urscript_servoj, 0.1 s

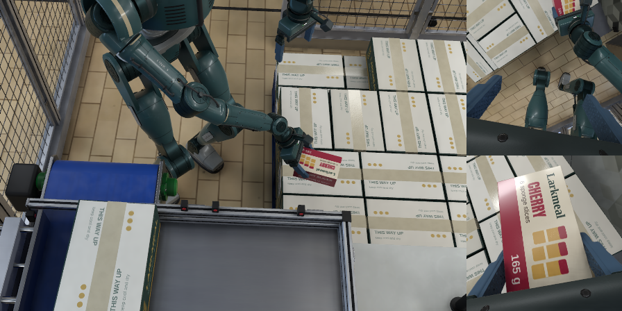R joints 53 -12 -106 38 -148 30 60, 536 125 615, 53 31 -79, 50 -87 0, 87. L joints 104 49 -91 123 -77 93 -107, 365 171 994, 0 0 -100, 0 -100 0, 110. Torso joints 355. Camera 1032 -725 2164, -37 38 -85, 68 73 2
servoj([0.9182, -0.2021, -1.8434, 0.6592, -2.5892, 0.5188, 1.0413]) # right
rq_move(53) # right
servoj([1.8147, 0.8637, -1.5936, 2.1398, -1.3495, 1.6230, -1.8617]) # left
rq_move(0) # left
set_torso([0.355])

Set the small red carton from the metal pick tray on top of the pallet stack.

servoj([0.9268, -0.1921, -1.8464, 0.6841, -2.5957, 0.5289, 1.0556]) # right
rq_move(72) # right
servoj([1.8203, 0.8658, -1.5880, 2.1408, -1.3414, 1.6287, -1.8614]) # left
set_torso([0.331])
